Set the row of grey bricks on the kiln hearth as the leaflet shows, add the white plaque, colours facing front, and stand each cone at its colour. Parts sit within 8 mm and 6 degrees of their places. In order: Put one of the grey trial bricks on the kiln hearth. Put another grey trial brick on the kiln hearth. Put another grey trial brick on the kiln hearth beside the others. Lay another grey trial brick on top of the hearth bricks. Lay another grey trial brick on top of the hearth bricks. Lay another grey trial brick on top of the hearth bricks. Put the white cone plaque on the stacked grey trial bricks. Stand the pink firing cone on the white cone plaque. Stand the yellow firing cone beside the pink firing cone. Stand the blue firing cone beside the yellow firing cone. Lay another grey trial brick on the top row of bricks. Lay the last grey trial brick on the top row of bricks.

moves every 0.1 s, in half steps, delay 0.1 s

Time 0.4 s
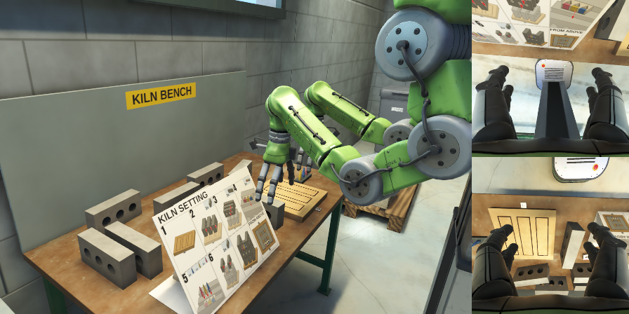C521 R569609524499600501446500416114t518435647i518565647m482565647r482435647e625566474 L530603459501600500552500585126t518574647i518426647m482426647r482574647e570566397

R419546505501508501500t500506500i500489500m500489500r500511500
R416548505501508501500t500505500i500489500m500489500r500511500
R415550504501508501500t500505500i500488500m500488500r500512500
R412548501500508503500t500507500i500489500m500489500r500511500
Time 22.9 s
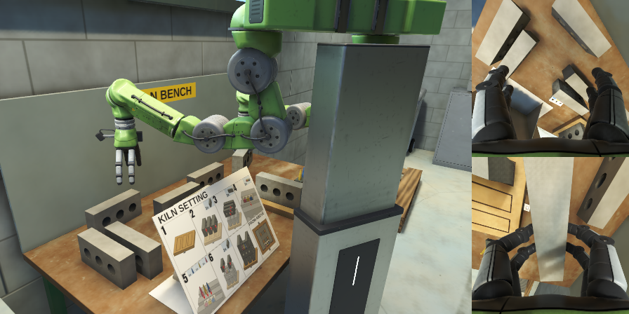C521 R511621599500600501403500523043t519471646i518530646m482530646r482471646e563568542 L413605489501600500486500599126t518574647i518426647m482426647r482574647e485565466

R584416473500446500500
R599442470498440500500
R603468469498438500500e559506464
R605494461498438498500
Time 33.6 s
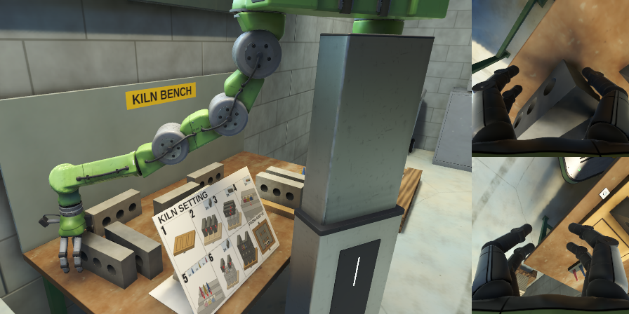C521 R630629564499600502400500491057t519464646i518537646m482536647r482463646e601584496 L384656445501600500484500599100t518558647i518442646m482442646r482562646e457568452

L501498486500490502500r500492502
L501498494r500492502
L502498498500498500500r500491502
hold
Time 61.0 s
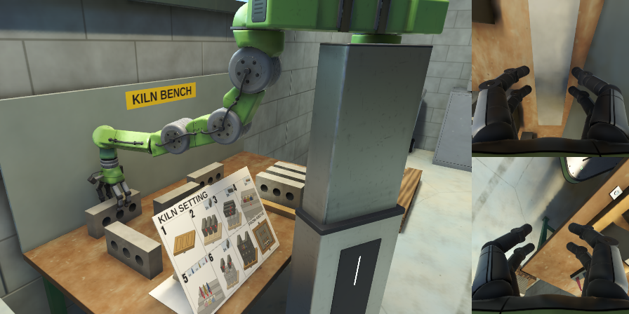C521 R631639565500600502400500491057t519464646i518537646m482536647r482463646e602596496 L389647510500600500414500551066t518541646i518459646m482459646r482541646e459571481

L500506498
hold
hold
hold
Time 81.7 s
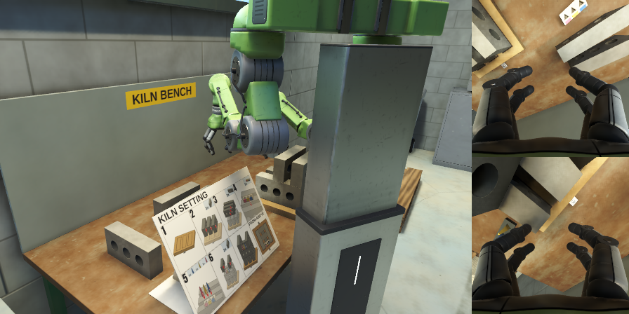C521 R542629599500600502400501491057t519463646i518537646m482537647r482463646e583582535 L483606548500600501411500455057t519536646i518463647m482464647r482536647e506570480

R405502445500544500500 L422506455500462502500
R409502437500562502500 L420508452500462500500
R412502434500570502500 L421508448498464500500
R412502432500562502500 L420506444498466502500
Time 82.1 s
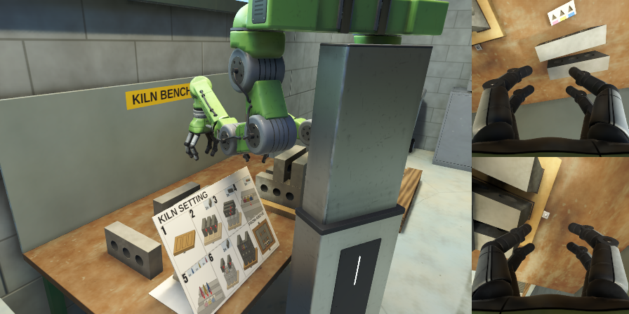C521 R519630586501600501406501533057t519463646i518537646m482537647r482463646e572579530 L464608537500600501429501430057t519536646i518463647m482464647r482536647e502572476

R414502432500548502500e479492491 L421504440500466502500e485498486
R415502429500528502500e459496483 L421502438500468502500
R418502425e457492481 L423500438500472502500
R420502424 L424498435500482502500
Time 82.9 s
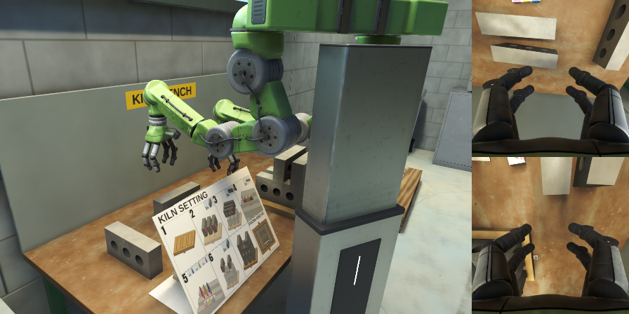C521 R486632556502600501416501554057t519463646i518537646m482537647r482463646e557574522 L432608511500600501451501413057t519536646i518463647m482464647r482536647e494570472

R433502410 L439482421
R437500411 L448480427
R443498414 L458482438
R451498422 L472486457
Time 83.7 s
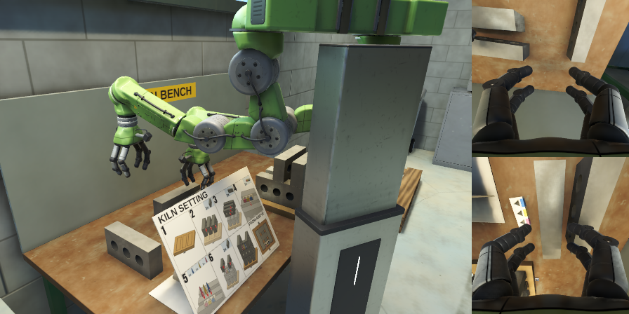C521 R464632525502600501416501554057t519463646i518537646m482537647r482463646e541566511 L416603490499600500452500412057t519536646i518463647m482464647r482536647e485565468

R498498491
hold
hold
hold
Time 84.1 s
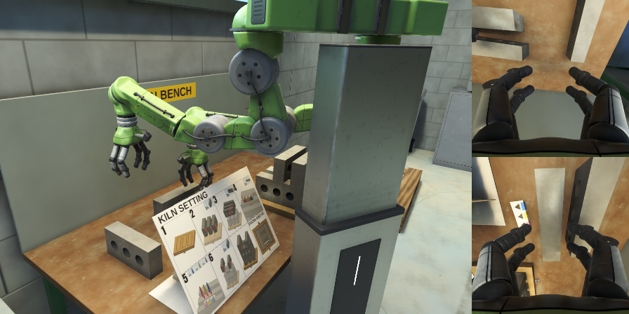C521 R463632523501600501415500553057t519463646i518537646m482537647r482463646e540565510 L416603490499600500452499412057t519536646i518463647m482464647r482536647e485565468

hold
hold
R504496501 L506498501
hold
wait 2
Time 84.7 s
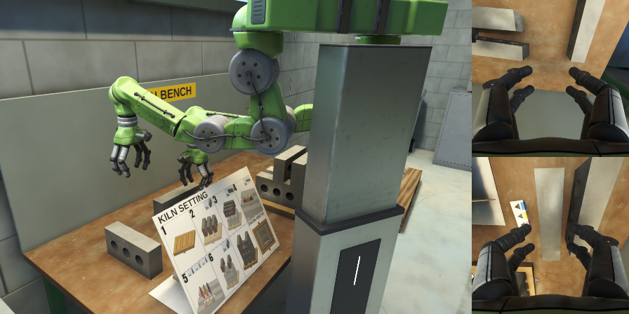C521 R463632524501600501415500553057t519463646i518537646m482537647r482463646e540565510 L416603490499600500452499412057t519536646i518463647m482464647r482536647e485565468

R506522501
R509546504500502500500e500518502
R509556504e500522502 Le498500502
R505550503
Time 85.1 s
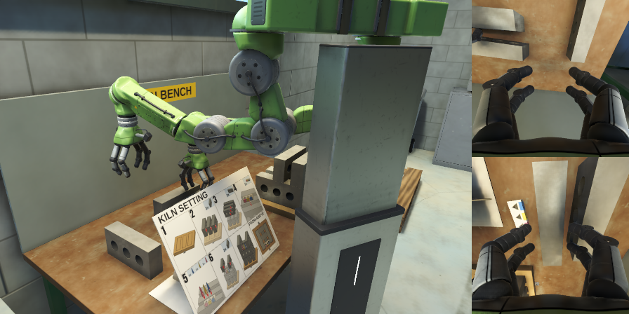C521 R464640524502600501416501554057t519463646i518537646m482537647r482463646e540568510 L416603490499600500452499412057t519536646i518463647m482464647r482536647e485565468

R502538500
R502526498
R501514496
R503506497
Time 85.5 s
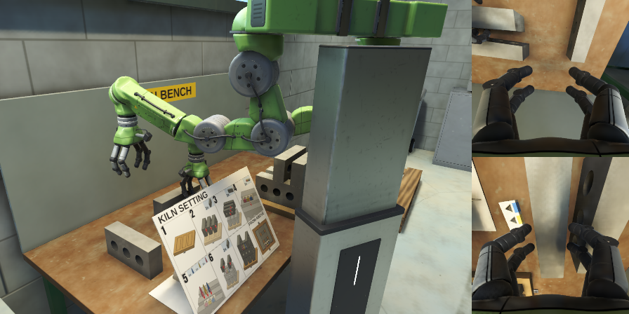C521 R464646525502600501416501554057t519463646i518537646m482537647r482463646e540569510 L416603490499600500452499412057t519536646i518463647m482464647r482536647e485565468

hold
hold
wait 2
Rt500505500i500495500m500495500r500505500
Rt500510500
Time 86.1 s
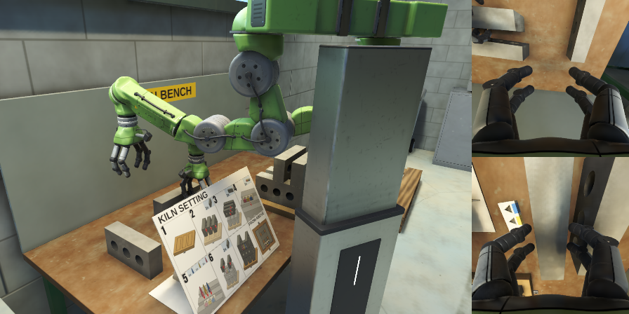C521 R464647524501600501416500554057t519463646i518536646m482537647r482463646e540570510 L416603490499600500452499412057t519536646i518463647m482464647r482536647e485565468

Rt500505500i500495500m500495500r500505500
Rt500504500i500500501m500499500r500505500
Rt500499500r500505500
Rt500505499i500491498m500491498r500508498
Rt500519494i500470490m500470490r500526491
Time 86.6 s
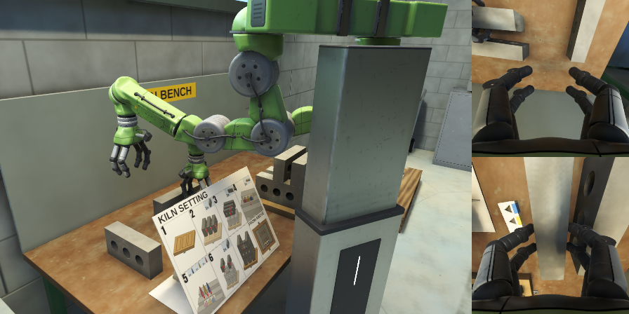C521 R464647524501600501416500554048t519470646i518533647m482533647r482470646e540570510 L416603490499600500452499412057t519536646i518463647m482464647r482536647e485565468

Rt500532487i500454479m500454479r500543479
R502492500t500535485i500450475m500450475r500547475
R502482500
R502462500
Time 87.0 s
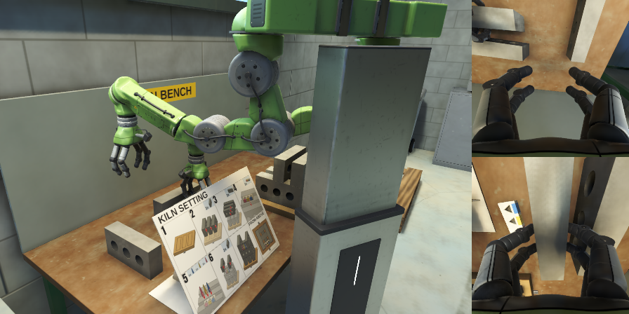C521 R464647524502600501416501554043t519472646i518531646m482531646r482472646e540570510 L416603490499600500452499412057t519536646i518463647m482464647r482536647e485565468

R502434500
R498422500i500452475
R500424498
R498442498 L505496497
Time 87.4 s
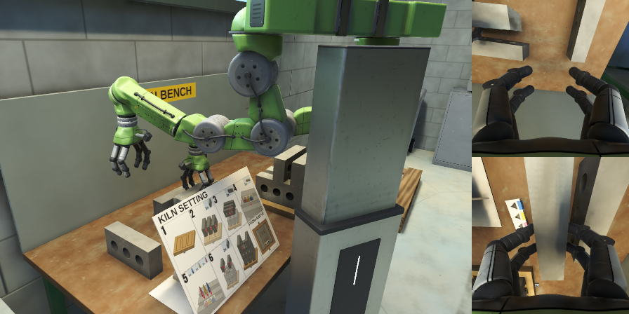C521 R465637525502600501416501554043t519472646i518531646m482531646r482472646e541568510 L416603491499600500452499412057t519536646i518463647m482464647r482536647e486565468

R498460500
R500478500
R500482500
hold
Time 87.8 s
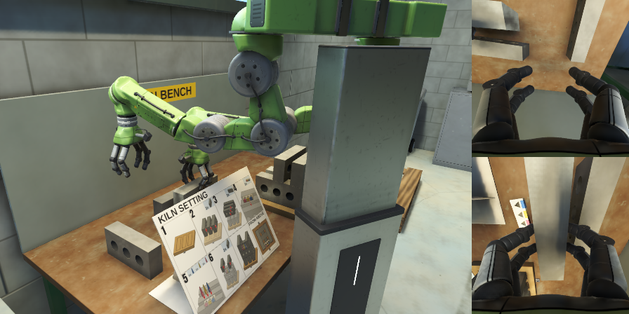C521 R464632525502600501416501554043t519472646i518531646m482531646r482472646e541566510 L416603490499600500452499412057t519536646i518463647m482464647r482536647e486565468

hold
hold
R502484498 L504494499
R502472498e498488500 L504482499e496488501
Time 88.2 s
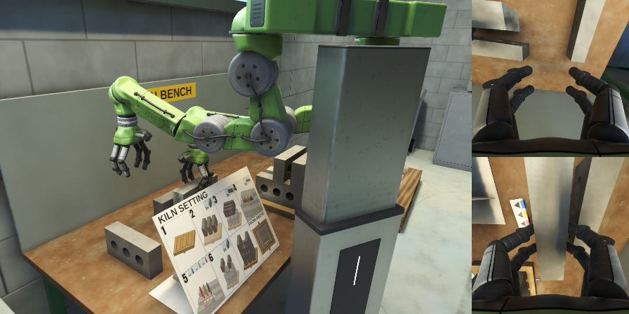C521 R464632525502600501416501554043t519472646i518531646m482531646r482472646e541566510 L416603490499600500452499412057t519536646i518463647m482464647r482536647e486565468

R502460498e498480500 L504470499e496476501
R502458498e498472502 L505468497e496474501
R504464499e496470501 L505472497e496476499
R504468499e496472501 L505474497e496478499
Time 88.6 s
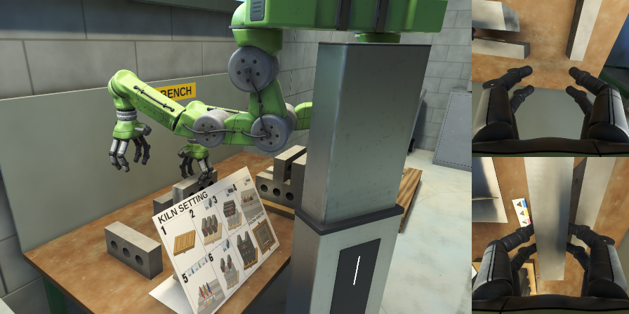C521 R464627525501600501416501554043t519472646i518531646m482531646r482472646e541563510 L416598490499600500452499412057t519536646i518463647m482464647r482536647e486561468

R502466498e498472502 L504476499e496478501
R502468498e498472500 L504478499e498480502
R502466498e498472500 L504476499e496480501
R504468499e498474500 L504476499e496480501
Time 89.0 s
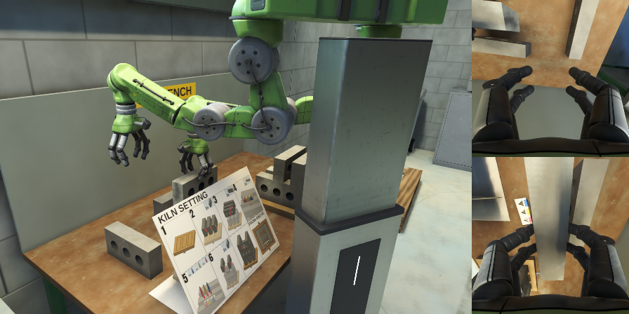C521 R464622525501600501416501554043t519472646i518531646m482531646r482472646e541557510 L416593490499600500452499412057t519536646i518463647m482464647r482536647e486555468

R504466499e498472500 L504474499e496478501
R504466499e498470500 L505474497e498478500
R504464499e496470499 L505474497e498478500
R503464497e496472499 L505472497e496476501
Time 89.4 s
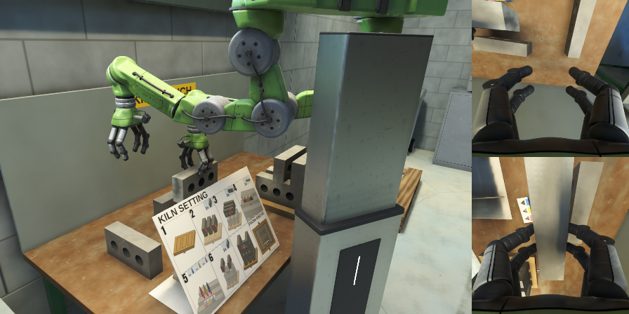C521 R464617525501600501416501554043t519472646i518531646m482531646r482472646e541552510 L416588490499600500452499412057t519536646i518463647m482464647r482536647e486550468

R503466497e496472499 L504474499e496478501
R502468498e496472501 L504476499e496480501
R504468499e498474502 L504478499e498480500
R504466499e498474502 L505476497e498480500
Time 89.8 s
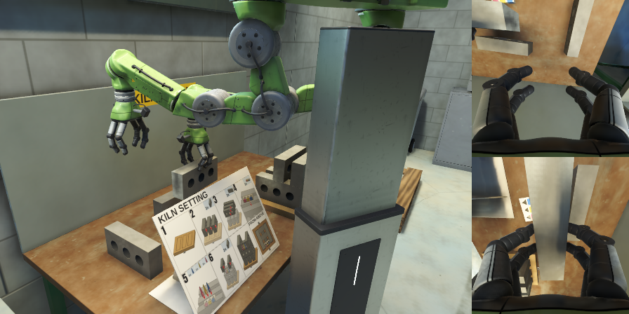C521 R464612525501600501416501554043t519472646i518531646m482531646r482472646e541548510 L416583491499600500452499412057t519536646i518463647m482464647r482536647e486545468

Re496476501 L505484497e498486500
Re496482501 Le498494500
hold
Re496492501 Le496500501
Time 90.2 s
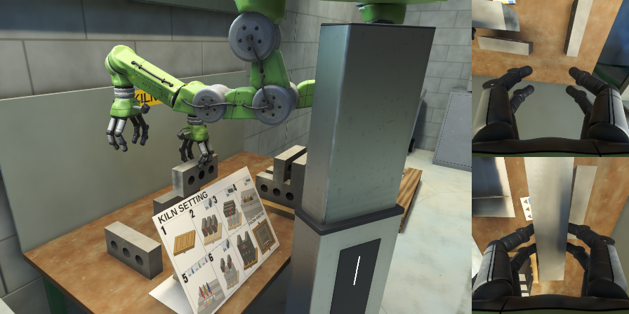C521 R464611525502600501416501554043t519472646i518531646m482531646r482472646e541545510 L416581490499600500452499412057t519536646i518463647m482464647r482536647e486543468

R502486498
R504486499
R521488509
R542488523
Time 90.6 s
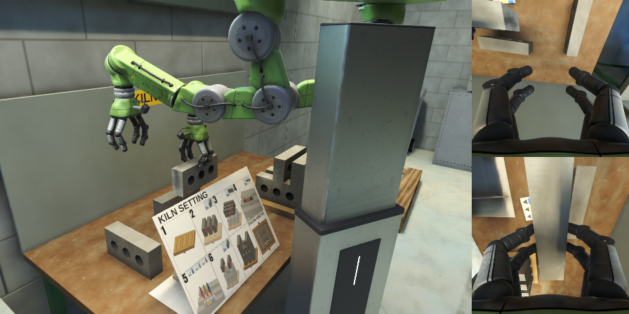C521 R464610525501600501416501554043t519472646i518531646m482531646r482472646e541545510 L416581490499600500452500412057t519536646i518463647m482464647r482536647e486543468

R567492539
R587492553
R596490559500502500500
R595486561
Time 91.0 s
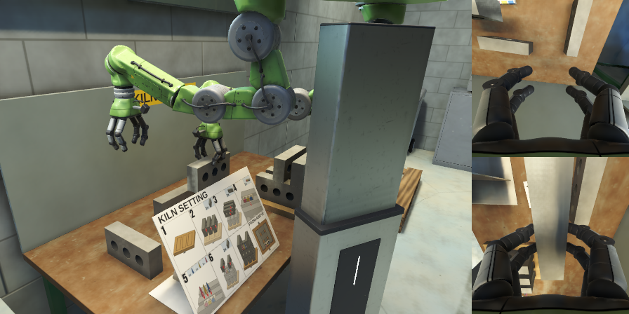C521 R479610534501600501416500554043t519472646i518531646m482531646r482472646e552551512 L416581490499600500452500412057t519536646i518463647m482464647r482536647e486543468

R593486561500502500500
R592486559
R591484561500504498500e555514510
R595482563e551516509
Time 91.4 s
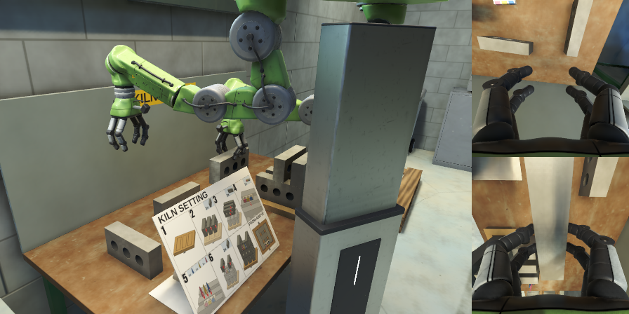C521 R498609548500600501417499555043t519472646i518531646m482531646r482472646e568556514 L416581491499600500452499412057t519536646i518463647m482464647r482536647e485543468

R597486564500504500500
R595488563
R594490565498502498500
R590488566500502498500
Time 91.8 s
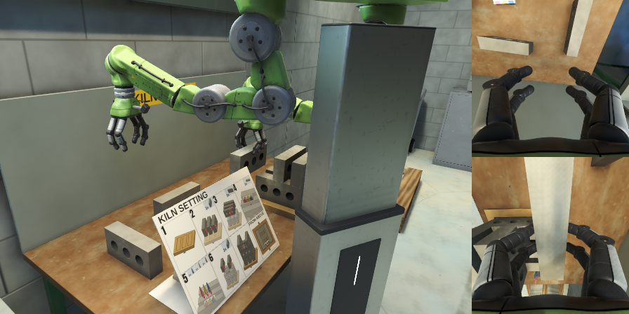C521 R520608563500600500418500558043t519472646i518531646m482531646r482472646e581559516 L416581491499600500452500412057t519536646i518463647m482464647r482536647e485543468

R585492559
R579496550
R569498539
R558498535
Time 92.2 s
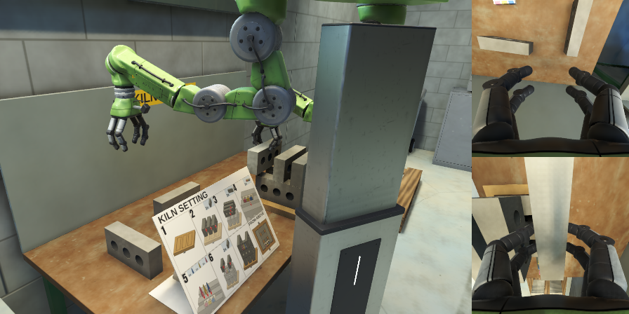C521 R535609574500600500419500558043t519472646i518531646m482531646r482472646e586560517 L416581491499600500452499412057t519536646i518463647m482464647r482536647e485543468

R544500526
R533502517
R517506508
R506508501
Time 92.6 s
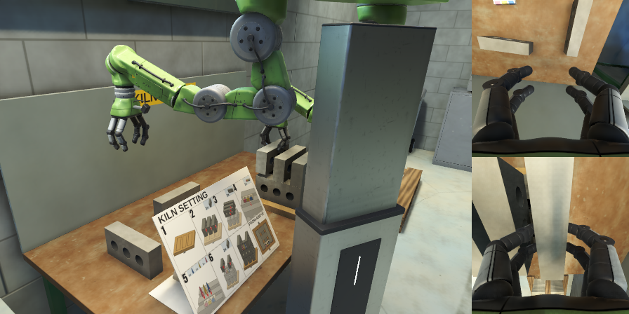C521 R543611580500600500419500558043t519472646i518531646m482531646r482472646e589562517 L416581491499600500452499412057t519536646i518463647m482464647r482536647e485543468

R500506498t499534484i500452476
R498498498
hold
hold
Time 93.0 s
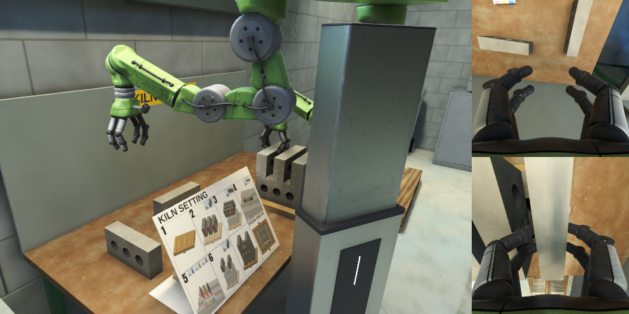C521 R543614580501600501419500558043t518472646i518531646m482531646r482472646e589563517 L416581491499600500452499412057t519536646i518463647m482464647r482536647e485543468

R503490497
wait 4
R501492496
hold
hold
R503500497t500528488i500460483m500459482r500539482
Rt500511497i500483496m500483496r500516496
Rt500499500i500500501m500500501r500500501
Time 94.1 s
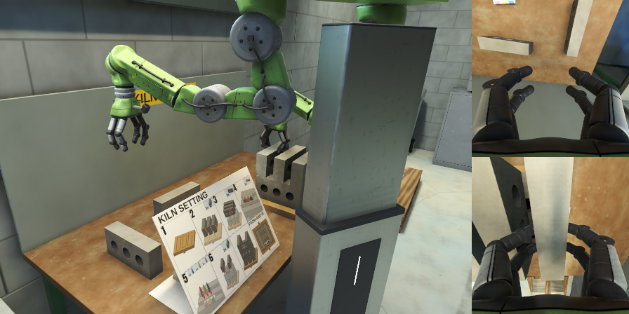C521 R543614580500600501419500558043t518472645i518531646m482531646r482472646e589563517 L416581490499600500452499412057t519536646i518463647m482464647r482536647e485543468

Rt500499500i500501500m500501500r500499500
Rt500499500i500501500m500501500r500499500
Rt500499500i500501500m500501500r500499500
Rt500495500i500503500m500503500r500495500
Rt500494501i500504500m500504500r500494500
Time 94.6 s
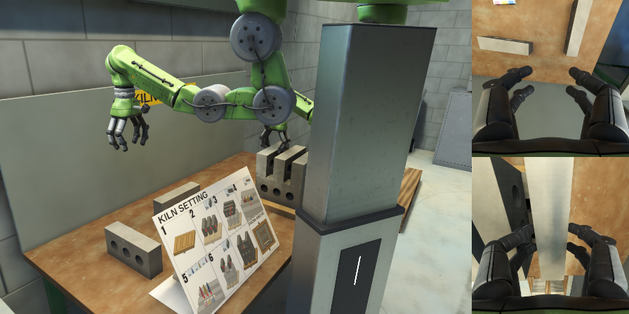C521 R543614579500600501419500558051t518468646i518535647m482535647r482468646e589563517 L416581490499600500452499412057t519536646i518463647m482464647r482536647e485543468

hold
Ri500501500m500501500
R502496498m500499500
R502478498
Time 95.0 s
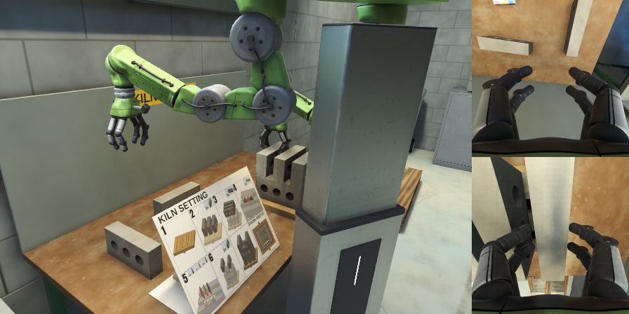C521 R543614579500600501419500558058t518463647i518537647m482537647r482464646e589563517 L416581490499600500452499412057t519536646i518463647m482464647r482536647e485543468

R500458500
R489454506500488500500
R475462513500472500500
R465476521500464500500
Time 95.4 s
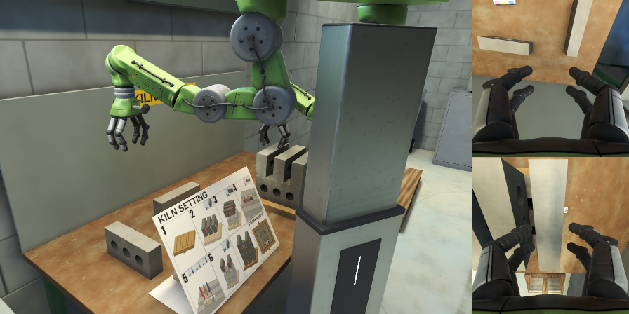C521 R540606581500600501413500550058t518463647i518537647m482537647r482464646e587559520 L416581490499600500452499412057t519536646i518463647m482464647r482536647e485543468

R460486524500462500500
R460494522500462500500
R461498520500462500500
R458506522500464500500
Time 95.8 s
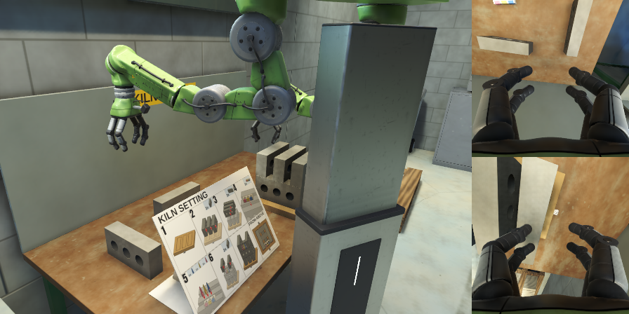C521 R531605585501600500403501524058t518463647i518537647m482537647r482464646e580557527 L416581491499600500452499412057t519536646i518463647m482464647r482536647e485543468

R456512523502466500500
R466514515502476502500
R482516508
R493512503
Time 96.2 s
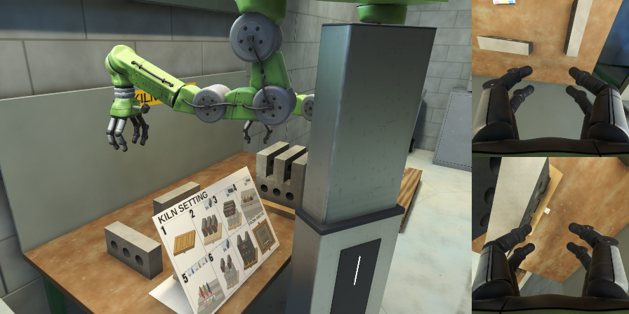C521 R524607589501600500400500506058t518463647i518537647m482537647r482464646e575557531 L416581490499600500452499412057t519536646i518463647m482464647r482536647e485543468

R498508498
hold
hold
hold
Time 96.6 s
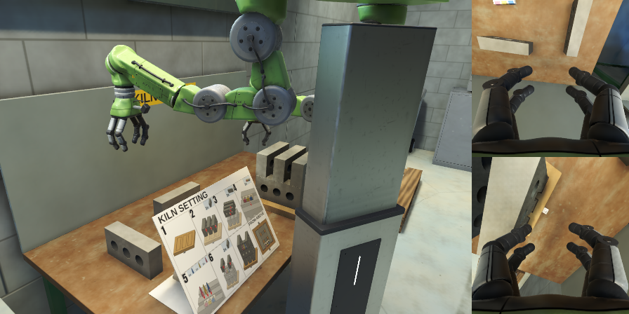C521 R523609589500600501400500507058t518463647i518537647m482537647r482464646e574557532 L416581490499600500452499412057t519536646i518463647m482464647r482536647e485543468

hold
hold
R504498501
Re495508505
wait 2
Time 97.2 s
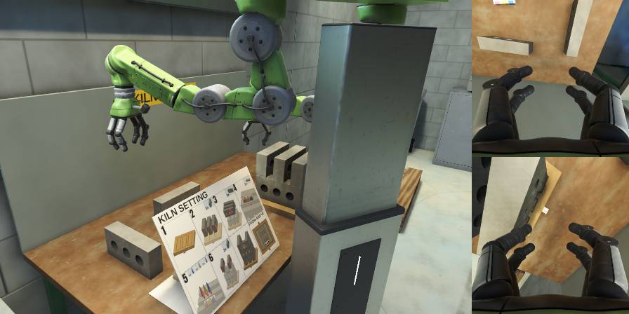C521 R523609589500600501400500507058t518463647i518537647m482537647r482464646e574558532 L416581490499600500452499412057t519536646i518463647m482464647r482536647e485543468

hold
B500498504
B500495512
B500492521
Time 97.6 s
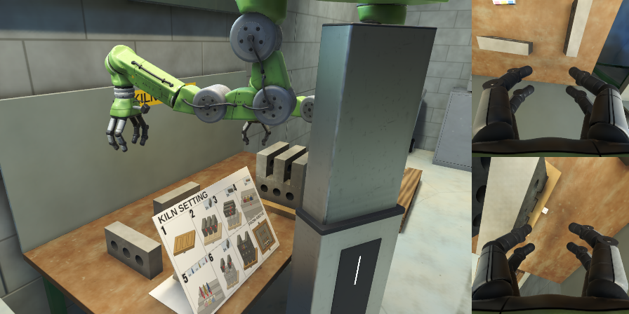C521 R521609589500600501400500505058t518463647i518537647m482537647r482464646e574558532 L416581488499600500453500412057t519536646i518463647m482464647r482536647e486543467

B500488530
B501484539
B501480548
R504498501 B501478555
